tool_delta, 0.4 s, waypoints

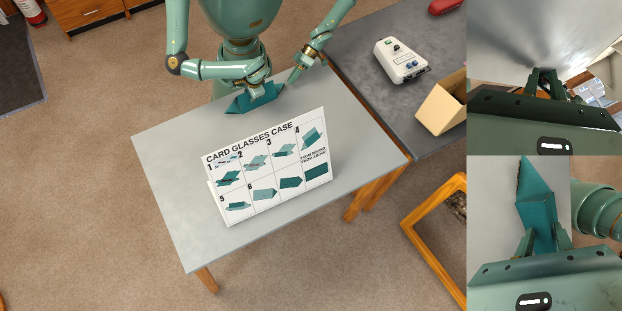R 2 1151 894, -11 97 21, -45 -24 86, 40. L 174 1173 981, -56 66 -50, 6 -57 -82, 22. Base. Camera 1201, -5 88 47, 100 6 0

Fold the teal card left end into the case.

R501500504500500500498 L498500505500514500501 B500500500
